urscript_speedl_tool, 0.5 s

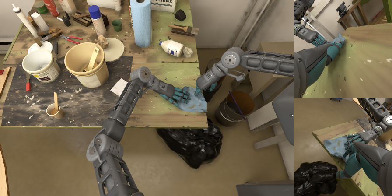R 260 765 423, 16 99 5, -94 16 -31, 39, tips 15 12 125, 15 89 125, 6 44 74, -10 40 66. L 85 819 411, 21 98 6, -94 18 27, 30, tips 56 -104 74, 26 -143 97, 4 -154 101, -18 -145 97. Base. Camera 1587, -3 89 46, 100 4 0

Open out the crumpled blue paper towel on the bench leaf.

speedl(in_tool([-0.005, -0.033, 0.006, 0.00, -0.01, -0.01]), a=5) # right
rq_move(196) # right
set_thumb([0.000, 0.000, 0.000]) # right
set_index([0.000, -0.016, -0.002]) # right
set_middle([0.000, 0.000, 0.000]) # right
set_ring([0.000, 0.000, 0.000]) # right
speedl(in_tool([0.000, 0.000, 0.000, 0.00, 0.00, 0.00]), a=5) # left
rq_move(216) # left
set_thumb([0.000, 0.000, 0.000]) # left
set_index([0.000, 0.000, 0.000]) # left
set_middle([0.000, 0.000, 0.000]) # left
set_ring([0.000, 0.000, 0.000]) # left
set_base([0.000, 0.000, 0.000])
